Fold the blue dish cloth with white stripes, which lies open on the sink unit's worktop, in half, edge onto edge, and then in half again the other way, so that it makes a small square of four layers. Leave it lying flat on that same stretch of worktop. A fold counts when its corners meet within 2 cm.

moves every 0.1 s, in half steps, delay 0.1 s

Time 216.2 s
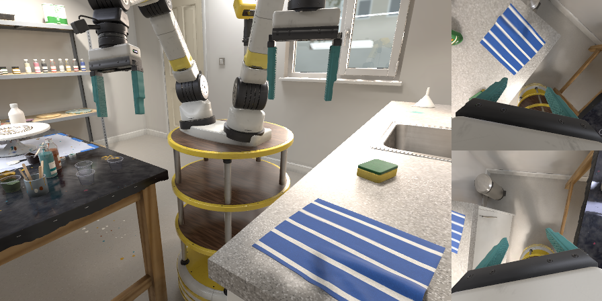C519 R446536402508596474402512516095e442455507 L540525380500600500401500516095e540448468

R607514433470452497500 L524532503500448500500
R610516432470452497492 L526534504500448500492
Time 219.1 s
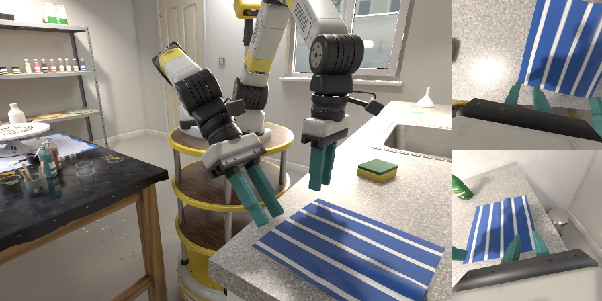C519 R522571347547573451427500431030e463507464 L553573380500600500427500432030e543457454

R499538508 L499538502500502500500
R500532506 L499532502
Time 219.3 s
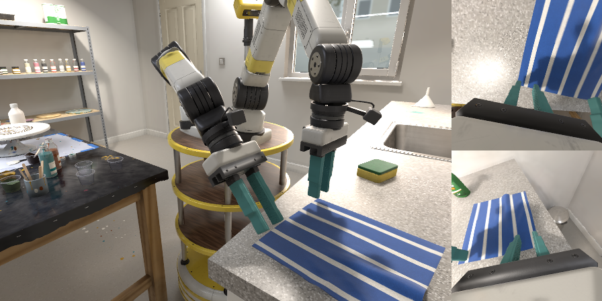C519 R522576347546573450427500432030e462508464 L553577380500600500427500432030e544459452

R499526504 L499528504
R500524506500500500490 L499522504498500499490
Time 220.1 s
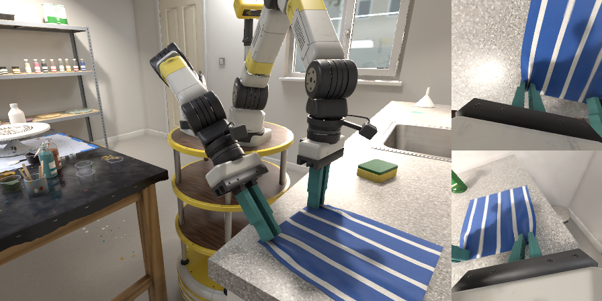C519 R523580349546573449426500432011e462508464 L552582379500600500427500432018e543461449

R507504511502500501494 L494502498500500500491
R507504511500500500490 L494502498500500500492
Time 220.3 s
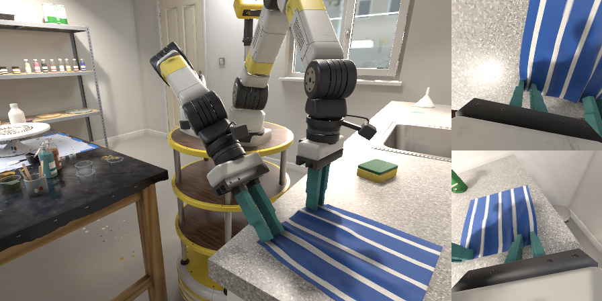C519 R524580349546573449426500433019e462507464 L551582378500600500427500432003e543461449

R505504510500498500491 L496502499500500500495
R500504506502498501495 L497502501
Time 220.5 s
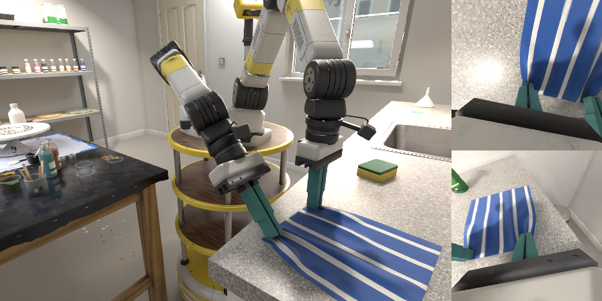C519 R524580350546572449426500432008e462507464 L551582378500600500427500432004e543461448

R499504504502500501500
hold
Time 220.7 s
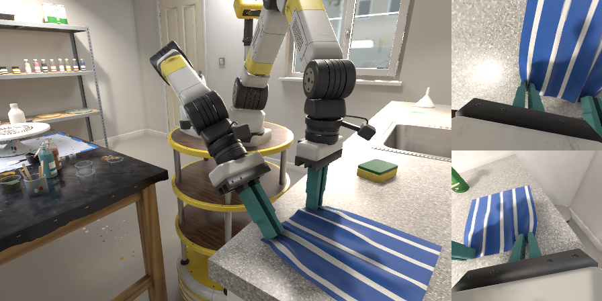C519 R524580350547573449426500432002e462507464 L551582378500600500427500432009e543461448

hold
hold
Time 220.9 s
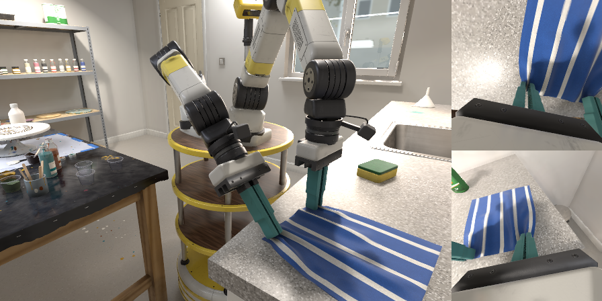C519 R524580350546573449426500432002e462507464 L551582378500600500427500432002e543461448

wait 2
R501492503 L502490501
R504478499 L504476499
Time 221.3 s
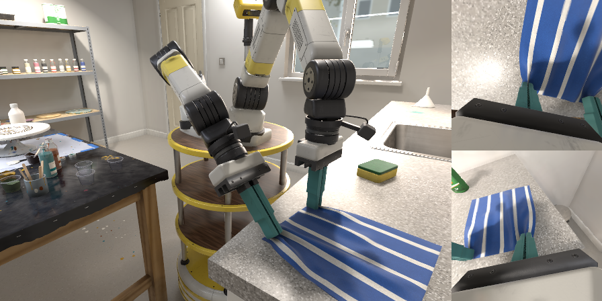C519 R524580350546573450426500432002e462507464 L551582378500600500427500432002e543461449

R508458496 L508460496
R509448497 L508450496
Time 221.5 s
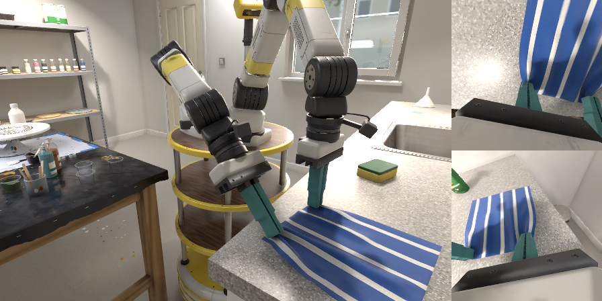C519 R525577349546573450426500432002e463506464 L552579377500600500427500432002e543460450

R507458498 L506458495
R503472499 L503472497
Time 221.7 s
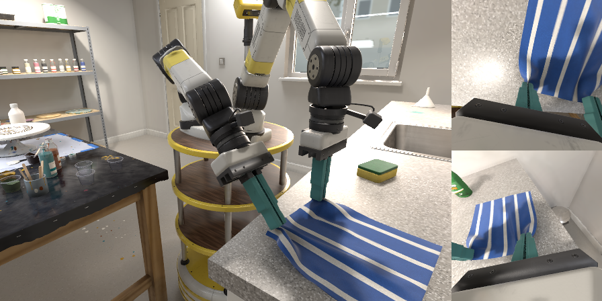C519 R526572348546573450426500432002e465505464 L552573376500600500427500432002e543459451

R503484499 L503484499
R501490503 L502490501
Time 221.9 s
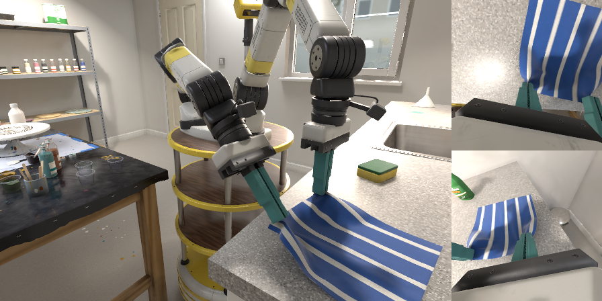C519 R526570348546573450426500432002e466505464 L553571376500600500427500432002e543459452

hold
R499496504
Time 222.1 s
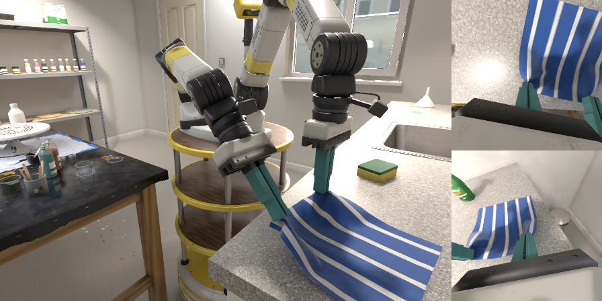C519 R526569348546573450426500432002e466505464 L553571375500600500427500432002e543459452

L499498504
hold
R501494504 L499494504
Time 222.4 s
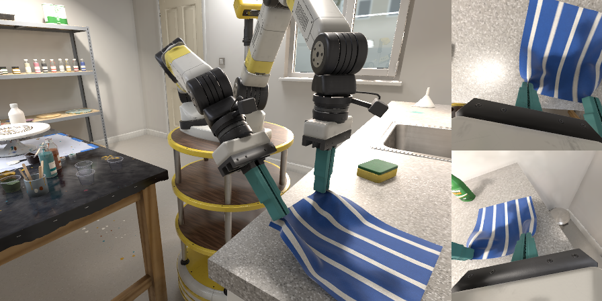C519 R526569348546573450426500432002e466505464 L553571376500600500427500432002e543459452

R497478510 L497478510
R493458517 L493458515
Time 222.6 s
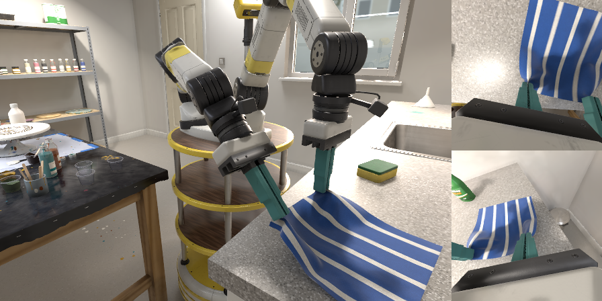C519 R526568348546573450426500432002e465503465 L553570376500600500427500432002e543458453

R488432525 L488434524
R486416531 L484414531
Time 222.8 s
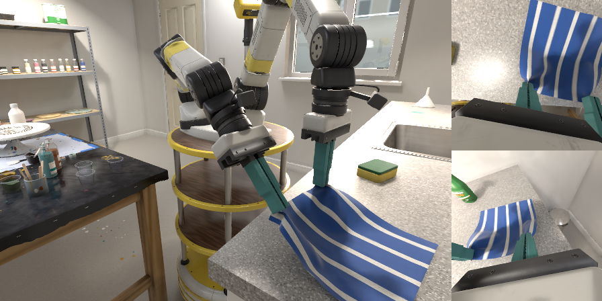C519 R525563350546573450426500432002e463498467 L552565377500600500427500432002e542455457

R483406534 L483406532
R483404534 L483408532
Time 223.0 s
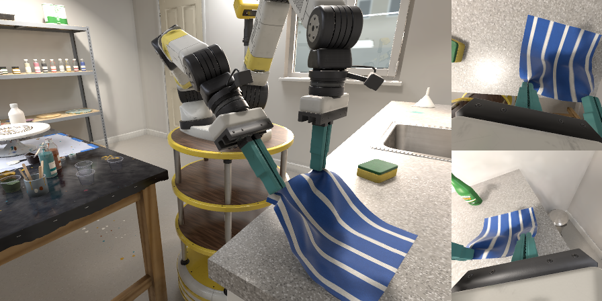C519 R524553353546573449426500432002e461490471 L550554381500600500427500432002e541451464

R481404534 L481410534
R478406535 L479410533
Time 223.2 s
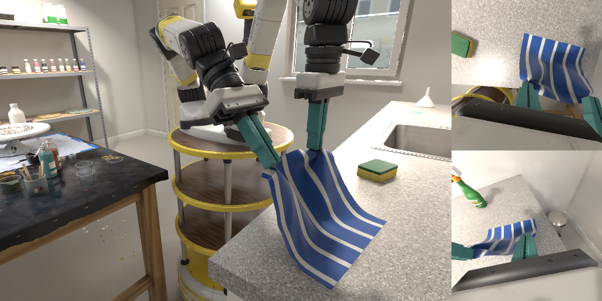C519 R522542356546573449426500432002e459484475 L548544384500600500427500432002e540447470

R478408535 L479412533
R485418527 L485424527
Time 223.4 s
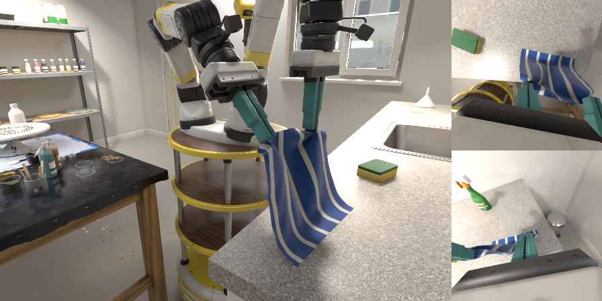C519 R519532360546573449426500432002e458478479 L546535388500600500427500432002e539445475

R511466497 L511472497
R538518466 L536522465
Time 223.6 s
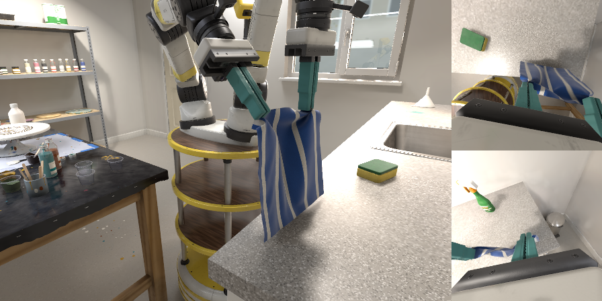C519 R518524362546573449426500432002e459478479 L545527390500600499427500432002e539445476

R549548451 L547548452
R546550454496500499500 L546550454
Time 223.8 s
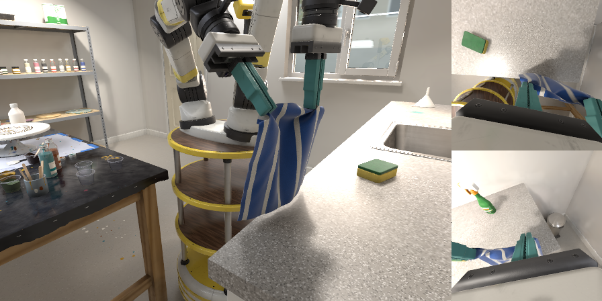C519 R524529357546573450427500432002e466486473 L550532384500600501427500432002e540448469

R542550461490500497500 L542550459
R539556462485500495500 L540554460e521534446
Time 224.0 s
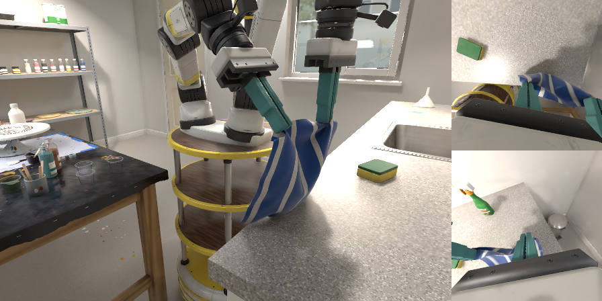C519 R528534351547572449427500432002e470493469 L555538379500600501427500432002e542451463

R539560464483500495500 L539558464
R536558467481500494500 L538558466
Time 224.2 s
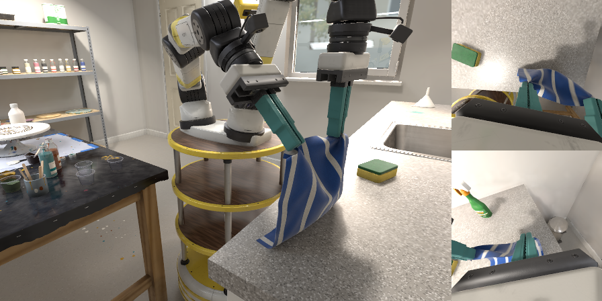C519 R533541347548568445427497432002e472498467 L559544374500600501427500432002e544455457

R526546477483500495500 L527546473
R515532486489502494500 L518532485
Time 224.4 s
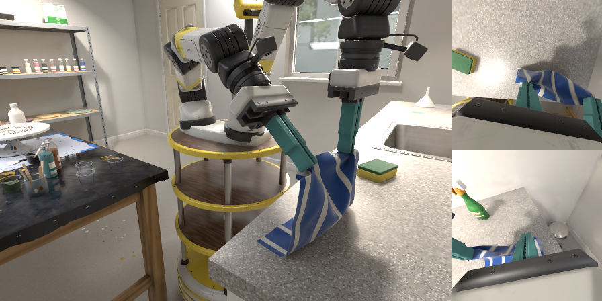C519 R537548343549564441427494432002e472501466 L563551370500600501427500432002e546459453

R508516494493500496500 L508516494
R504506499496500499500 L504506499
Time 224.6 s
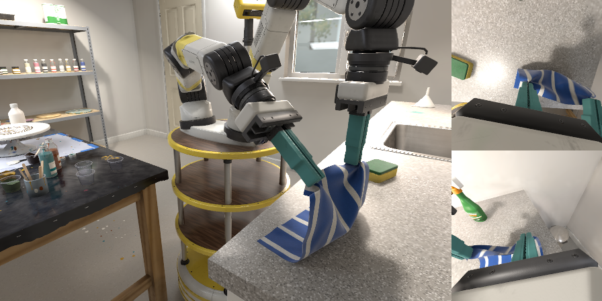C519 R538551341550561438426493433002e472503465 L565554369500600500427500432002e546460451

hold
hold
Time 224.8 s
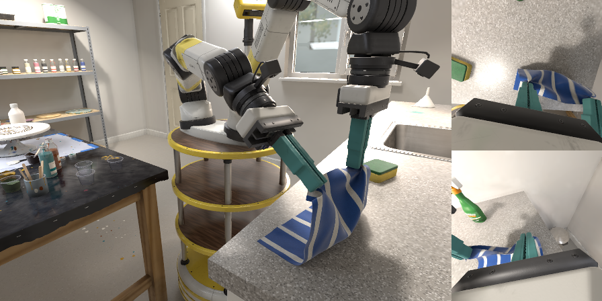C519 R538551341550560438426492433002e472503465 L565554368500600500427500432002e546460451

hold
hold
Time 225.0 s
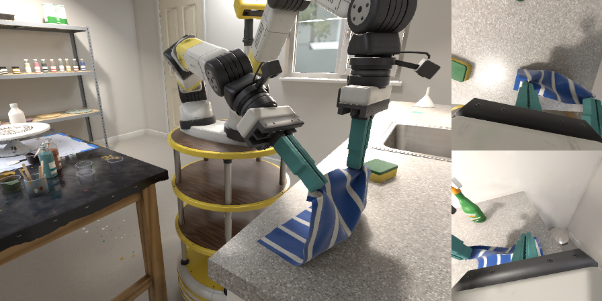C519 R538551341550560438426492433002e472503465 L565554368500600500427500432002e546460451

hold
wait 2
R493514508506500502500 L494512506
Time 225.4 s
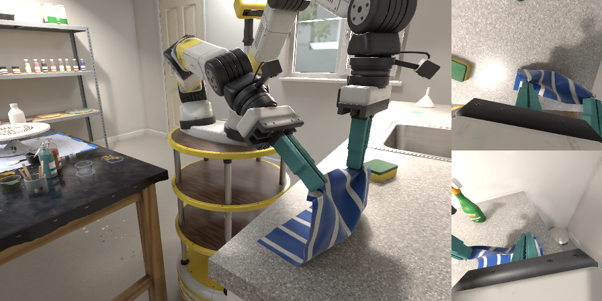C519 R538551341550560438426492433002e472503465 L565554368500600500427500432002e546460451

R485534514511502504500 L488530511500502500500
R478554522517502505500 L479548519
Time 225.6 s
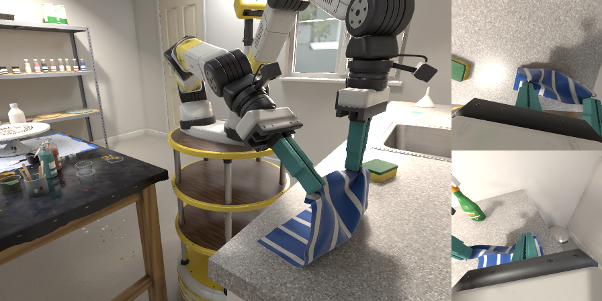C519 R537555342549563440426494433002e472504465 L564558369500600500426500432002e546460451

R470564528518502508500 L472558529498502499500
R463560537515500507500 L465554537
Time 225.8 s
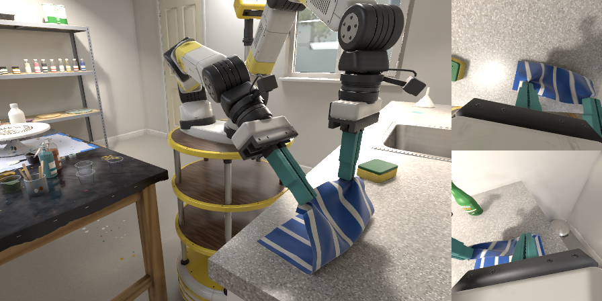C519 R534562344547569444425497433002e471505465 L561565372500600500426500433002e545460451

R461550542511500504500 L462548540
R467544538508500502500 L468544536
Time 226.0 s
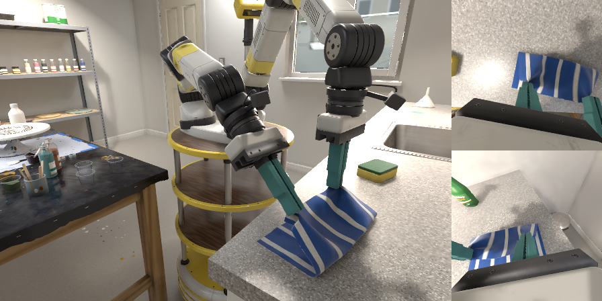C519 R530568348546572447425499433002e467502465 L557570376500600500426500433002e544458452

R480546529506500502500 L477544526
R491540514 L489540513
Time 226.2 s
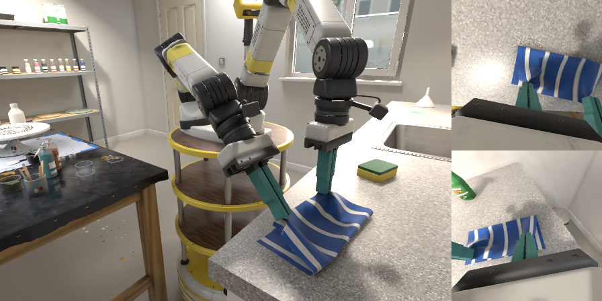C519 R527574352545573449425500433002e464501466 L554575379500600500426500433002e543458452

R498532506 L497532503
R503524503 L501524498
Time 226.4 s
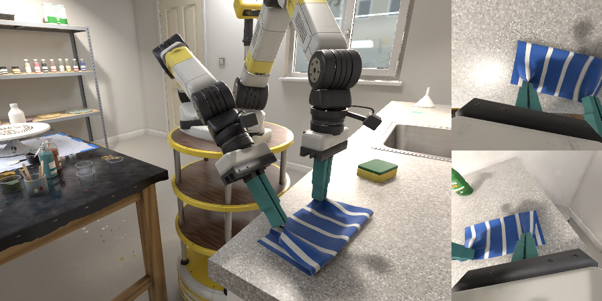C519 R527578352545573449425500433002e464503465 L554579379500600500426500433002e543460451

R504518501500500500510 L502518501500500500510
R498510499500500500509 L505510504
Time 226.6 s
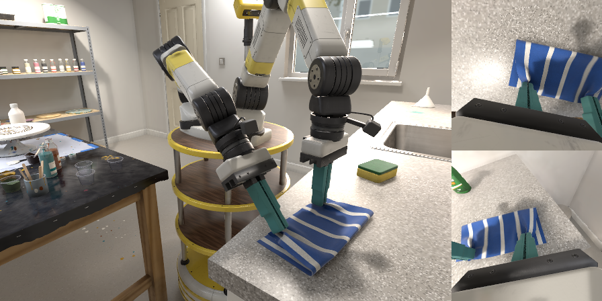C519 R528580352545573449425500433002e464504465 L554582379500600500426500433002e543461449

R494502498500500500520 L506502508500500500520
R490502497 L507502511
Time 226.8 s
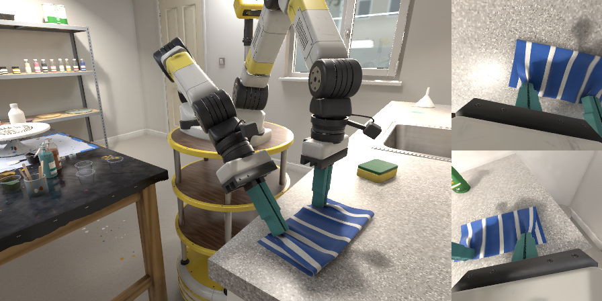C519 R527580351545573449425500433010e464505464 L555582379500600500426500433014e544461449

R491502495500500500522 L507502511500500500518
R489502494 L509502511
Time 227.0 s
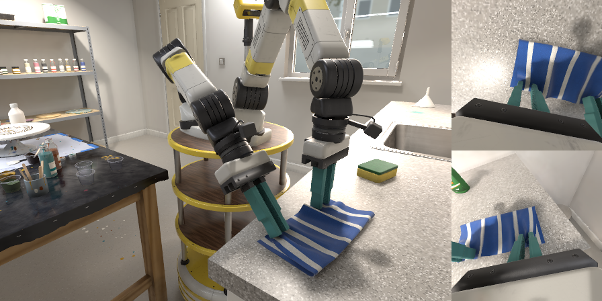C519 R526580350546573449425500433011e464506464 L555582380500600500426500433032e544460450

R490502497 L509502511
R490502497 L509502511
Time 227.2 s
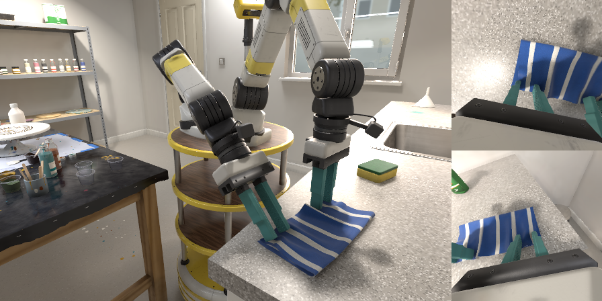C519 R526580350546573449426500433031e464507464 L556582380500600500426500433032e544460450

R491502495 L509502511
R492502498
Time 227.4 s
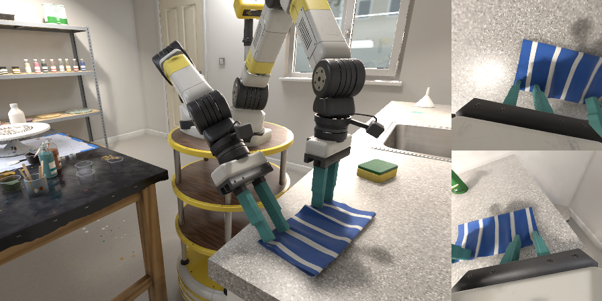C519 R525580349546573449425500433031e464507464 L557582381500600500426500433032e545460451

hold
hold
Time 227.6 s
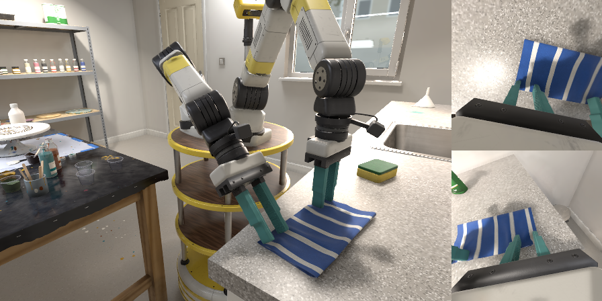C519 R525580349546573449426500433031e463508464 L557582381500600500426500433032e545460451

hold
R497488503 L503486505
R497474503499500502503 L503472505500500500503
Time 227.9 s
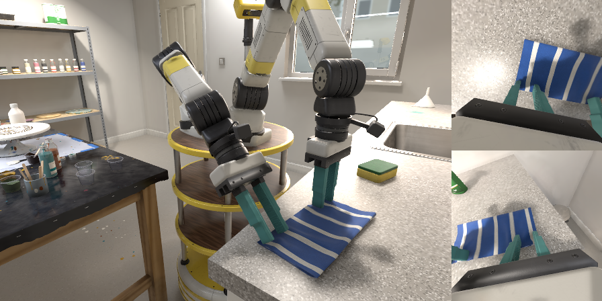C519 R524579349546573449425500433032e463507464 L557581381500600500426500433032e545459451

R501460504 L499462504
R499452508500500500511 L497460501500500500513
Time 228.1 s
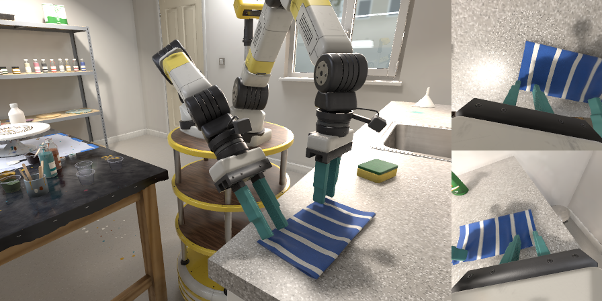C519 R524575349545573449426500433032e464505464 L557577381500600500426500433032e544458453

R487446521503500503500 L492464487
R473442538506500506522 L483472469500500500524
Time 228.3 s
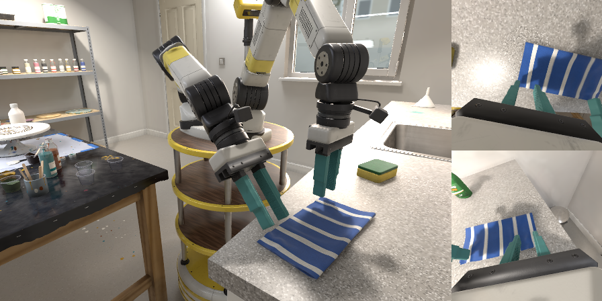C519 R523570350545574450425500433043e463501466 L557573380500600500426500433045e544457454

R463448556512500510500 L473478454
R457458568515500513511 L468484442500500500514
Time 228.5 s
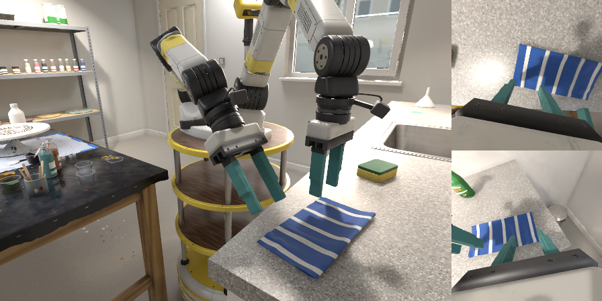C519 R519564356542577453425500433054e461493470 L554571375500600500426500433059e543459451

R454468573515500513500e475442534 L468490437
R455476570515500513505 L468494442500500500507
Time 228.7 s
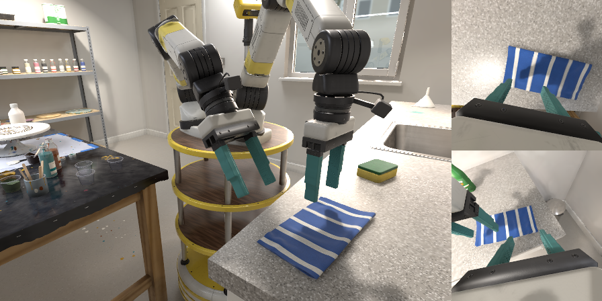C519 R515560364538582457425500434065e458485474 L550570367500600500426500433073e541462446

R466484554512500510500 L474496456
R480490538508498507500 L484498472
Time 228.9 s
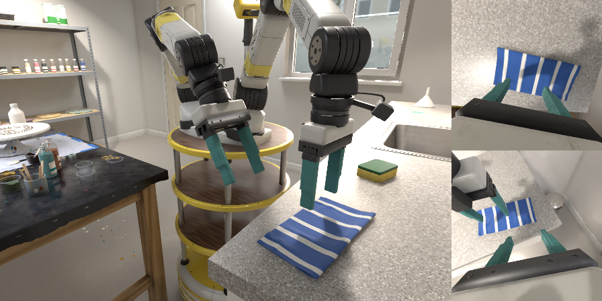C519 R511559370535585460425500434070e456480477 L547570362500600501426500433080e539466443

R488494524 L494498487
R494498511 L497496495
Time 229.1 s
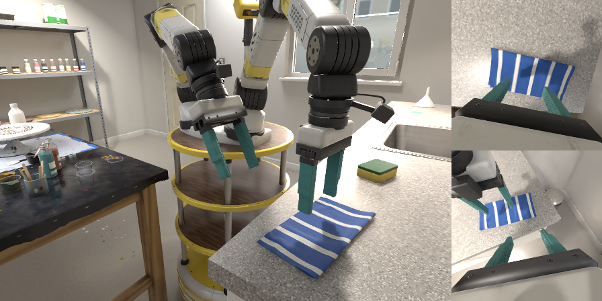C519 R509558372534586462426500433070e456479479 L546570360500600501426500433080e539467441

L497498501
R499498504 Le506504495
